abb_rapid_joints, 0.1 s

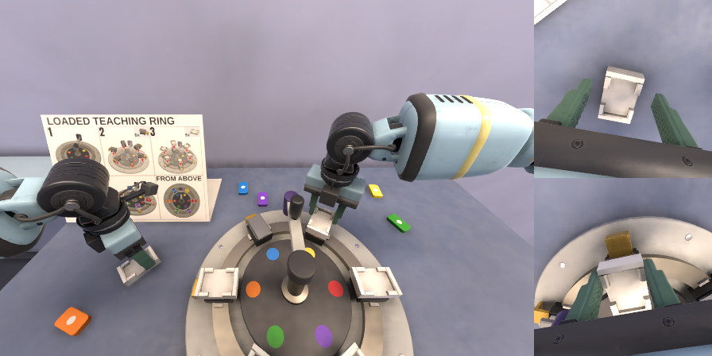R joints 138 34 -108 106 -77 79 98, 487 -141 90, -1 0 -100, -49 -87 0, 47. L joints 111 66 -82 127 -93 92 18, 411 292 49, 0 0 -100, -67 -74 0, 72. Torso joints 360. Base. Head 0 41. Camera 214 0 448, 75 0 -66, 0 -100 0
T_ROB_R: MoveAbsJ [138.1,33.8,-107.6,106.3,-77.3,79.1,98.4], vmax, fine, tool0;
T_ROB_R: g_MoveTo 47.5;
T_ROB_L: MoveAbsJ [111.2,65.9,-82.1,126.6,-93.4,92.0,18.3], vmax, fine, tool0;
T_ROB_L: g_MoveTo 72.1;
Set_torso [359.8];
Set_base [0.0,0.0,0.0];
Set_head [0.0,41.4];

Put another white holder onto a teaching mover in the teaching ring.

T_ROB_R: MoveAbsJ [137.0,34.1,-107.9,106.5,-78.1,78.0,98.3], vmax, fine, tool0;
T_ROB_R: g_MoveTo 38.2;
T_ROB_L: MoveAbsJ [108.4,65.7,-83.3,126.3,-96.7,89.5,18.1], vmax, fine, tool0;
Set_base [0.1,0.0,0.0];
Set_head [0.2,41.4];
